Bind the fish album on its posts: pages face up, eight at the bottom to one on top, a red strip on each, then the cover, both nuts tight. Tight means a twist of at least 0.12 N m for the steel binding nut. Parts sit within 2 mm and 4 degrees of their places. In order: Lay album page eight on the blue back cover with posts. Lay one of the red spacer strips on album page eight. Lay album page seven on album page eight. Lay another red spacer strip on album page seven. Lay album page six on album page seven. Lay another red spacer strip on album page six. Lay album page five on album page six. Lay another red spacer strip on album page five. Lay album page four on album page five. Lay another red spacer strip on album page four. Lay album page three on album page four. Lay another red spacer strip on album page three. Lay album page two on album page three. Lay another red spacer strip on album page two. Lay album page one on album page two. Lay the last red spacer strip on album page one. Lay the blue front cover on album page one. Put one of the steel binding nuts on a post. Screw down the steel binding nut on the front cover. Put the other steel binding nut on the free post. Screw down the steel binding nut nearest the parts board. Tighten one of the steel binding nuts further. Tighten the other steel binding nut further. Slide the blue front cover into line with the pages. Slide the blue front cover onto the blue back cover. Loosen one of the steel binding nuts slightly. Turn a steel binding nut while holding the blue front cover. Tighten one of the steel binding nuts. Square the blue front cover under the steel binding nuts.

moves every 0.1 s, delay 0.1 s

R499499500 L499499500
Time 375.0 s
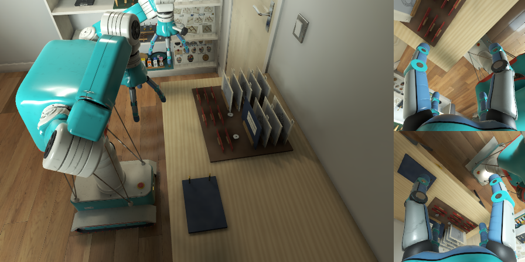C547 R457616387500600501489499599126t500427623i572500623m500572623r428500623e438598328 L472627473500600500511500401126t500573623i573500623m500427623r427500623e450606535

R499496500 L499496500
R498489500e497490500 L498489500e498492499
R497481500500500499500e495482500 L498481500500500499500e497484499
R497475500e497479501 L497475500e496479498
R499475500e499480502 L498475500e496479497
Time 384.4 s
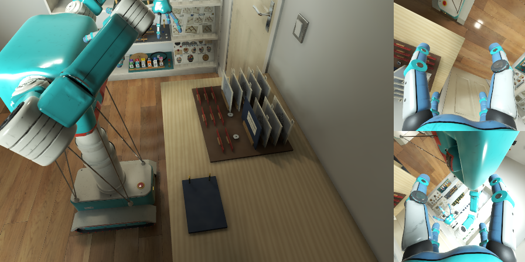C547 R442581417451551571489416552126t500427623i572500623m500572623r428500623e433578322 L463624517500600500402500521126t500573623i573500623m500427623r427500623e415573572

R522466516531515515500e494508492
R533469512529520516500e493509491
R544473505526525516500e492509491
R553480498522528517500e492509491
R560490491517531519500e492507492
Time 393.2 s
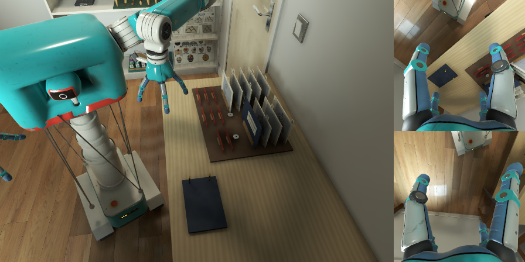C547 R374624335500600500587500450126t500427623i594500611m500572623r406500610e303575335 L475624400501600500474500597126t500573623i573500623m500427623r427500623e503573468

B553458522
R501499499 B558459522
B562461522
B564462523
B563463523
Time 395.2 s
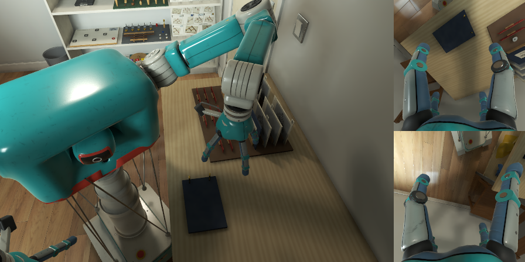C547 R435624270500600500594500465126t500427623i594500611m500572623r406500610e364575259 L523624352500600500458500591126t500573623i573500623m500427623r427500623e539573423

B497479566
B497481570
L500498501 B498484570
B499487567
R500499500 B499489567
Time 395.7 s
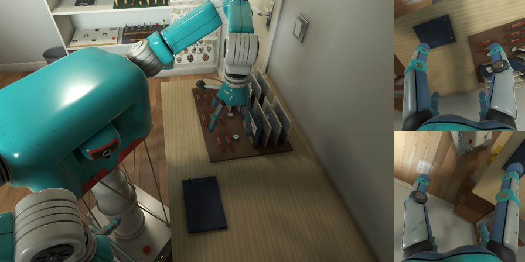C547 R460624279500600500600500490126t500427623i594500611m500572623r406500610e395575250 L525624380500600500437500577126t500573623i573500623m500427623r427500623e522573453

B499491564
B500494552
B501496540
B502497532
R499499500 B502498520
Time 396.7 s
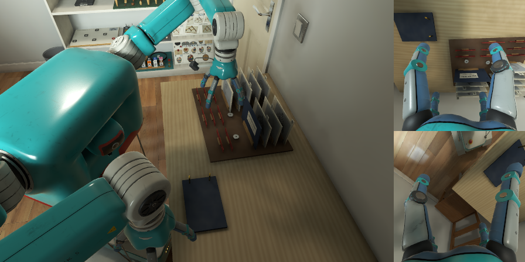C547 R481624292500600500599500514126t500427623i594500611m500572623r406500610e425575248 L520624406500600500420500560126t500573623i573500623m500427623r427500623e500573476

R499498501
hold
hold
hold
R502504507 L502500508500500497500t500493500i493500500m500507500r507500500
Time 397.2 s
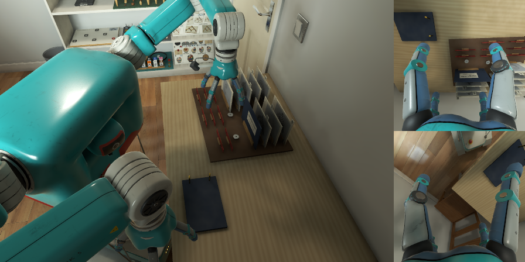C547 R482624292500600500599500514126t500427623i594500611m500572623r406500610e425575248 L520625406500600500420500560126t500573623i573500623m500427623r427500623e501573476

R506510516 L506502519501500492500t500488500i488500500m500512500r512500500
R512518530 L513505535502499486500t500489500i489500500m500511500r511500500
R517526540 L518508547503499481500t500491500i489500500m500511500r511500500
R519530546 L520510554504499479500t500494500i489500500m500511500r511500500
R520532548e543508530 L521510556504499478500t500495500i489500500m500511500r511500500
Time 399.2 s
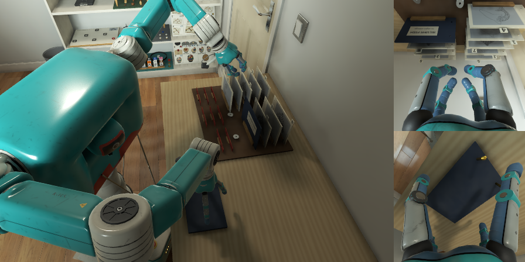C547 R506678346500600500599500515126t500427623i594500611m500572623r406500610e471601288 L540633452560579511433543560023t500521622i515500622m500485622r485500622e472587510

L512503498499500504500t500496499i495500498m500505498r505500498
L526509496499500509500t500499500i504500501m500496501r496500501
L542515495498500514500t500499501i503500501m500497501r497500501
L551518493497500517500
L554519493496500518500e545498463
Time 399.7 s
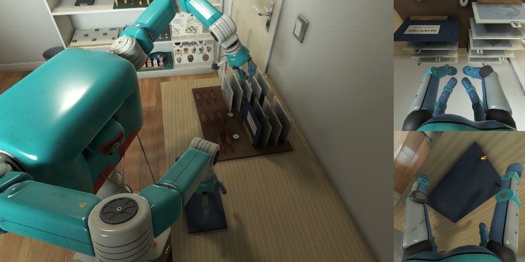C547 R506678346500600500599500515126t500427623i594500611m500572623r406500610e471600288 L552638451549587509427535559021t500518623i516500622m500484622r484500622e481586504

Re500496502 L551520494496500517500
L545520494497500514500
L540523496498500512500
R499499500 L532520497498500509500
L521514497499500506500
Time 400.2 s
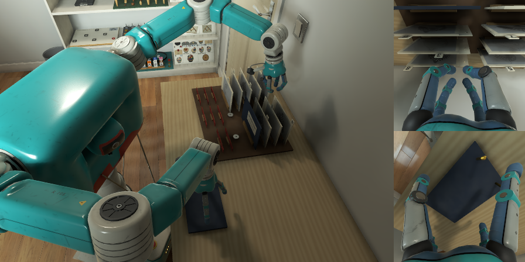C547 R506678346500600500599500515126t500427623i594500611m500572623r406500610e471599289 L577652447519598504419514558023t500518624i518500623m500482623r482500623e505589482

L510507500500500503500
L503501501
hold
hold
hold
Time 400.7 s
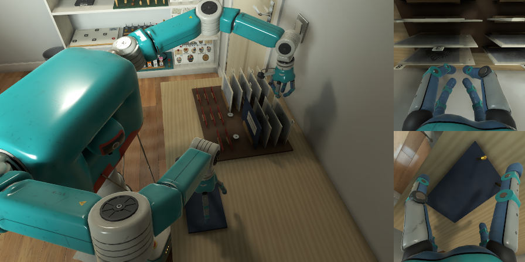C547 R506678346500600500599500515126t500427623i594500611m500572623r406500610e471599289 L583657446513599503419509558023t500518624i518500623m500482623r482500623e510594475

R500491500501498498500 L499505501
R500480501503496494500 L498513501500499500500
R500466501508493486500 L497519501
R500454502512489478500 L498521501500500501500t500495500i496500500m500504500r504500500
R500446503514485473500 L499515500t500494500i495500500m500505500r505500500
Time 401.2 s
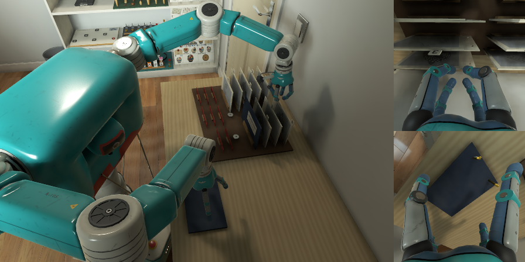C547 R506670346511599506597488521126t500427623i594500611m500572623r406500610e468594283 L583662447513599503418509557023t500518624i518500623m500482623r482500623e511596476

R501445505515484471500e471480462 L499508500t500494500i495500500m500505500r505500500
R505452507515485472500e475490469 L499503500t500494500i495500500m500505500r505500500
R508464509513487476500 Lt500494500i495500500m500505500r505500500
R508479509509491484500 Lt500494500i495500500m500505500r505500500
R506492507505495492500 L499497500t500499499i494500500m500501500r501500500
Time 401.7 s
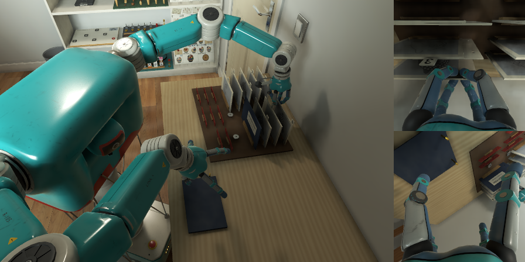C547 R510644350551577539569436534126t500427623i594500611m500572623r406500610e455586265 L583667447512599503418508557009t500510624i512500623m500488624r488500624e511599475

R504497503 L499490500i496500500
R501498501 L499480500t500487493i486500492m500516491r516500491
L497463500t500478487i475500480m500529480r529500480e495482501
L496450500t500473481i467500470m500536470r535500471e494477500
L496442500t500475481m500534471e494477499
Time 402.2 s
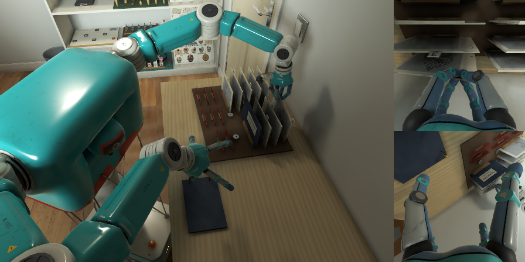C547 R512642352555571544563430534126t500427623i594500611m500572623r406500610e455588264 L582659446512599503418508557003t500507623i508500623m500490623r490500623e510595476

L496442499e494479497
L495445497e495480494
R499499500500500499500 L491450494499499502500e497482492
L483466484497497506500e498487492
L476484473496495509500
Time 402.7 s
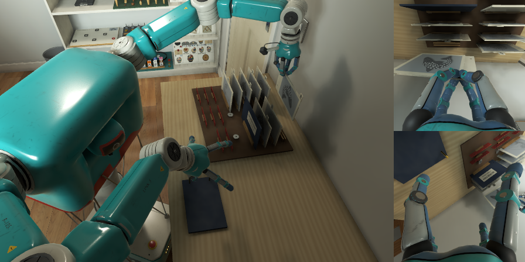C547 R512642352555571544562430534126t500427623i594500611m500572623r406500610e455588264 L580629445511599502418508556002t500506623i507500623m500491623r491500623e507583473

L470497465495494511500
L467503461494493513500
L465505460494493514500
L465506459493493514500e503501494
L465507459493493514500
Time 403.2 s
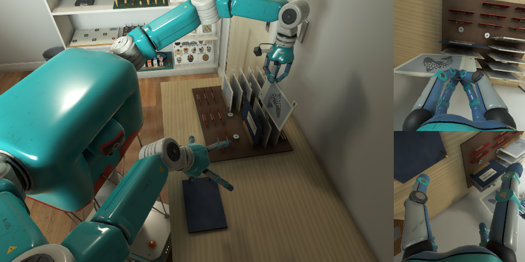C547 R512642352555571544562430534126t500427623i594500611m500572623r406500610e455589264 L563627426490599493411494546002t500506623i507500623m500491623r491500623e508582470

L465506460493492513500
L464506460494492514500
L465506460494493514500e504504493
L465507459493493514500e504504493
L465506459493493513500
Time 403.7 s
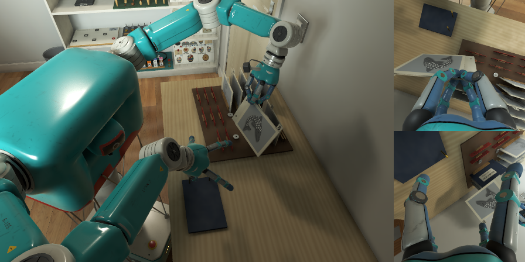C547 R512642352555571544562430534126t500427623i594500611m500572623r406500610e455588264 L543632402467592478409476535002t500506623i507500623m500491623r491500623e510584467

L465507460493493513500
L466507461493492514500
L467506462494493513500
L470506465495494511500e507517492
L477504474496495508500e506520497
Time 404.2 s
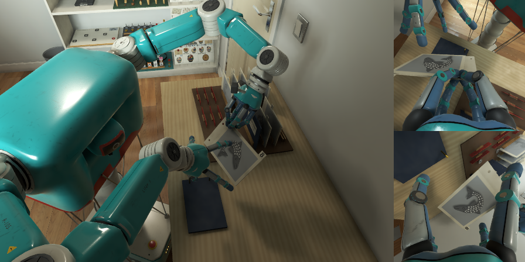C547 R512642352555571544562430534126t500427623i594500611m500572623r406500610e455588264 L524636379450578462414457526002t500506623i507500623m500491623r491500623e514589462

L486502485497497506500e504517500
L493499494e502509500
hold
L499499500499500500500
L500499501
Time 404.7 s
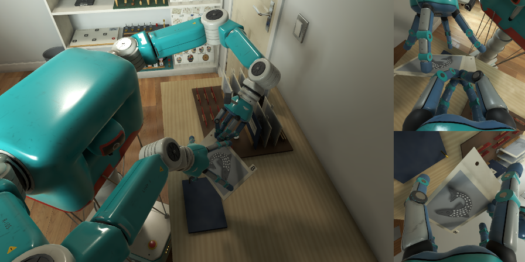C547 R512642352555571544562430534126t500427623i594500611m500572623r406500610e455589264 L517637371445571456417450524002t500507623i507500623m500491623r491500623e516596461

R500499500
R504499499499500501500 Lt500476483i468500471r532500473
R508500499499500503500
R509504502499500502500
R509508505499500501500t500504500i503500498m500496500r498500498
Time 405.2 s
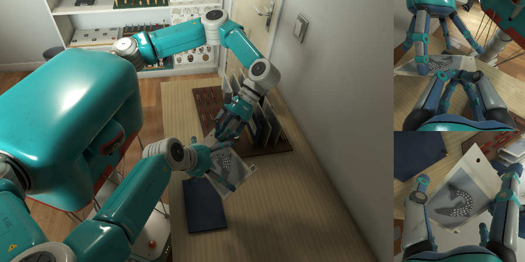C547 R514642352554572544564431535126t500427623i594500611m500572623r406500610e456588265 L517637371445571456417450524002t500507623i507500623m500491623r491500623e516596461

R506507504t500505500m500495500
R503503503t500505500
Rt500504500m500496500
R499499501t500504500m500496500
Rm500496500
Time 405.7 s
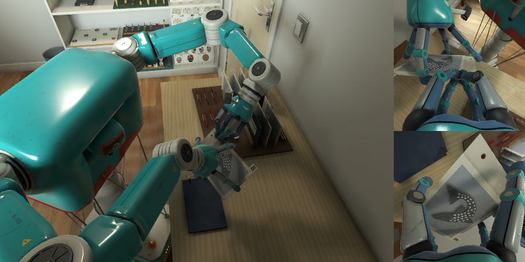C547 R517645353553573543564432536120t500433623i596500609m500567623r406500611e458590267 L517637371445571456417450524002t500507623i507500623m500491623r491500623e516596461

Rt500503500m500496500
Rm500501500
Rt500503500
Rt500499500m500498500
Rt500502501i497500503m500491501r499500499
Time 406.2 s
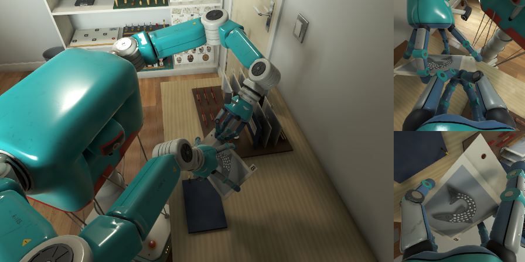C547 R517645353553573543564432535114t500438623i596500608m500565623r406500611e458590267 L517637371445571456417450524002t500507623i507500623m500491623r491500623e516596461

Ri495500504r501500501
Rt500504500i495500504r502500502
Rt500504500i496500503r502500502
Ri495500504
Ri495500504r502500501 Lt500481487i474500479m499526480r526500481
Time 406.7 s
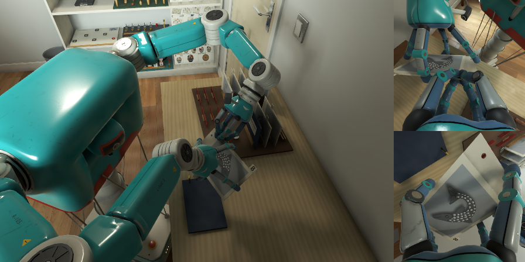C547 R517645353553573543564432535112t500438623i591500613m500562623r408500612e458590267 L517638371445571456417450524002t500507623i507500623m500491623r491500623e516596461

Rm500493501 Lt500493496i490500494m500510494r510500495
Ri499500501r502500501 Lt500501500i501500500m500499500r499500500
Rr504500503 Lt500502500i502500500m500498500r498500500
Rt500504501i501500499r505500503 Lt500503500i503500500m500497500r497500500
Ri502500498m500494501 Lt500504499i504500499m500496499r496500499
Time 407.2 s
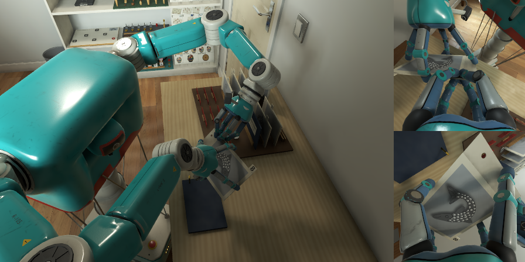C547 R517645353553573543564432535112t500437623i588500616m500562623r411500614e458590267 L517637371445571456417450524006t500509624i509500623m500489624r489500623e516596461

Lt500511499i510500499m500490499r490500499
Lt500510499i510500500m500490500r491500500
Lt500506500i506500501m500495501r495500501
Lr499500501
L500498501t500499500m500501500
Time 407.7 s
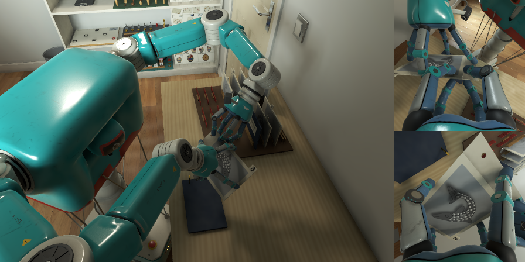C547 R517645353553573543564432535112t500437623i586500616m500562623r415500616e458590267 L517637371445571456417450524027t500520623i519500623m500480623r480500623e516596461

L503493504t500499500
L507487508501500499500
L512482519503502497500m500501500
R499499499500501500500 L514481531505505495500
R496503497498502503500 L505493542509510491500e492485514
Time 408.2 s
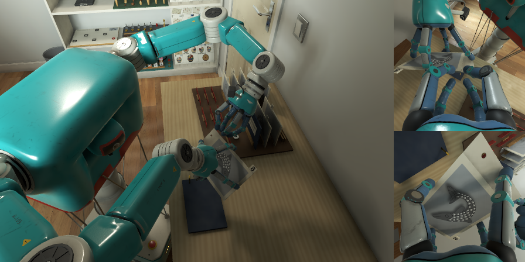C547 R517645353553573543564432535112t500437623i586500616m500562623r415500616e458590267 L521633376446573458416451524025t500519623i519500623m500481623r481500623e515594462

R492509494495504508500 L494508549514514487500i499500500r501500500
R487518490492508515500 L484520551517515485500t500496498i492500497m500507497r508500497
R483527485489512521500 L480527550518516484500t500498500i498500500m500502500r502500500
R481531482488514523500e509497516 L479529549518517484500t500495498i492500496m500508496r508500496
R480532482487514524500 L478530549518517484500t500490495i486500492m500515492r514500492
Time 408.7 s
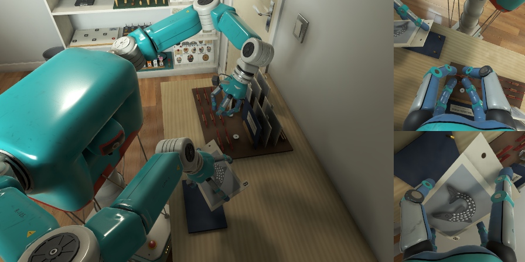C547 R512654348540587528581452533112t500437623i586500616m500562623r415500616e460589271 L518640402459591491413464535019t500517622i515500622m500485622r485500622e509588473

R480533482487513524500 L479536552518517484500t500501501i502500501m500498501r498500501
R481535484488512522500 L482544553517515485500
R486532488491510517500 L488551547514512488500e495513514
R492524493495506510500 L494554538510509491500e499517510
R496514496498503505500 L498545526505505495500e501518505
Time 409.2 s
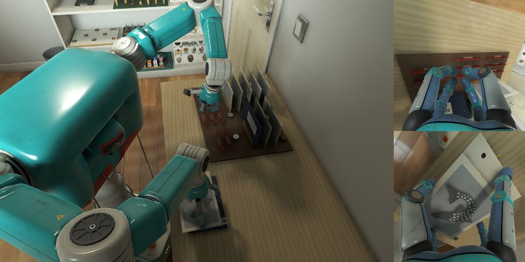C547 R501674339504600502598496517112t500437623i586500617m500562623r415500616e467594279 L509663431489595529417475550018t500516623i515500622m500485622r485500622e504590484

R498505499 L501532514
L501517506
L500505502
L500500501
hold
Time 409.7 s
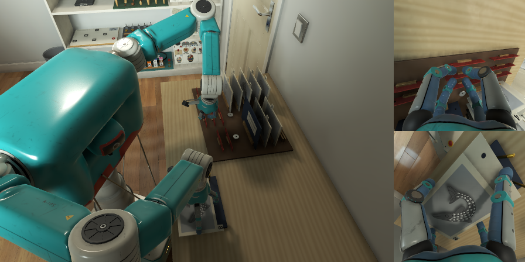C547 R500678338499600501599501514112t500437623i586500617m500562623r415500616e468597280 L509679439495594534419476553020t500517623i516500623m500483623r484500623e504597486

hold
hold
R501498503
R504499507499499499500
R508500512
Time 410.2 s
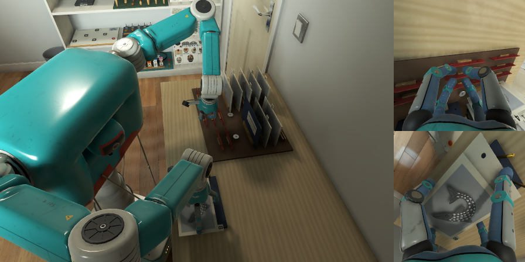C547 R500678338500600501599500514112t500437623i586500617m500562623r415500616e468597280 L509679439495594534419476553020t500517623i516500623m500483623r484500623e504597486

R510500517499499499500
R511500517499499499500
R510500515
R506499510
R502499505
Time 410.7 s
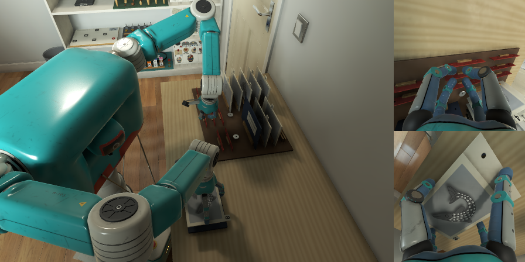C547 R506680346501600499599499516112t500437623i586500617m500562623r415500616e471600289 L510679439495594534419476553020t500517623i516500623m500483623r484500623e504597486

R500499501
R499500499
R499500501
R499499503
R500499501e500497502
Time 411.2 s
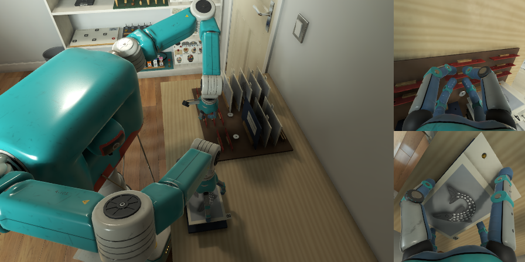C547 R507680347501600499599499516112t500437623i586500617m500562623r415500617e472601290 L510679439495594534419476553020t500517623i516500623m500483623r484500623e504597486

R500499498
R500498500
R499499502
R500498501
R500498498
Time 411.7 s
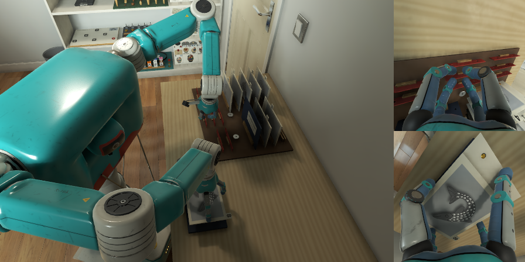C547 R507681347501600499599499516112t500437623i586500617m500562623r415500617e472600291 L510679439495594534419476553020t500517623i516500623m500483623r484500623e504597486

R499500499
R498501501
hold
hold
hold
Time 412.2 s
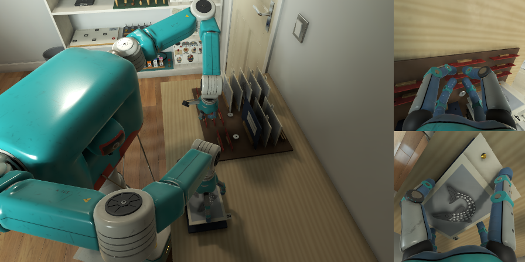C547 R507681347501600499599499516112t500437623i586500617m500562623r415500617e472601291 L510679439495594534419476553020t500517623i516500623m500483623r484500623e504597486

R500500500
R500502500
R500502499
R500501499
R499500501
R499499503
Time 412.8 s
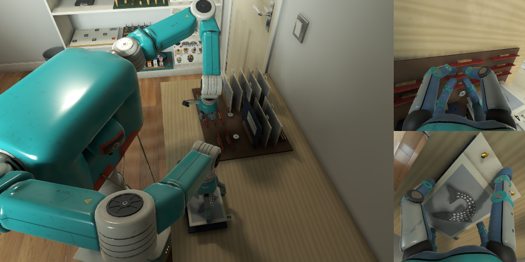C547 R507683347501600499599499516112t500437623i586500617m500562623r415500617e472602291 L510679439495594534419476553020t500517623i516500623m500483623r484500623e504597486

R499499501
R499498498
R498498500
R498498503
R498498501
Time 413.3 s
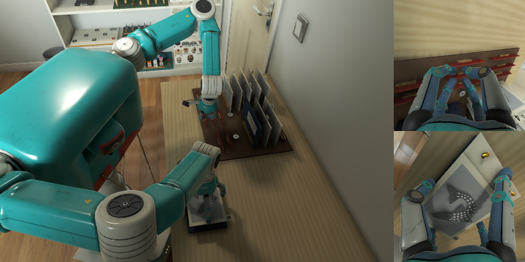C547 R507683347501600499599499516112t500437623i586500617m500562623r415500617e472602291 L510679439495594534419476553020t500517623i516500623m500483623r484500623e504597486

R499498498
R500499498
R500500501
hold
hold
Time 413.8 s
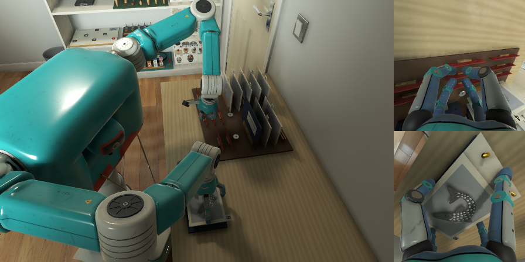C547 R507684347501600499599499516112t500437623i586500617m500562623r415500617e472602291 L510679439495594534419476553020t500517623i516500623m500483623r484500623e504597486

hold
R499503500t500512502m500483502r499500500 L500505499
R499509500t500522501m500468500r501500501 L500513498
R500512500t500531499i502500499m500455495r504500502 L500519498
R500511500t500523500i501500499m500466499 L500520499t500496500i496500500m500503500r504500500
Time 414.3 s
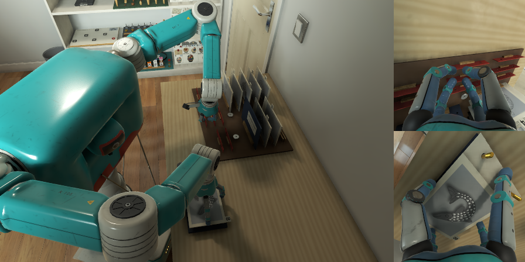C547 R507687347501600499599499516109t500439624i586500617m500561624r415500617e473604291 L510683438495594534419476553020t500517623i516500623m500483623r484500623e505598485

R499506501t500507501i501500500m500489501r499500500 L500514500t500495500m500504500r505500500
R499499500t500498500i501500499m500501500r497500498 L500507500500500500500t500495500i495500500m500504500
R499492500t500497500i498500501m500503500 Lt500495500i495500500m500505500r505500500
R499484500500499499500t500496500i499500501m500504500r499500499 L499499500t500495500i495500500m500505500r505500500
R500470500501497499500t500496500m500504500e496480495 Lt500495500i495500500m500505500r505500500e500499500
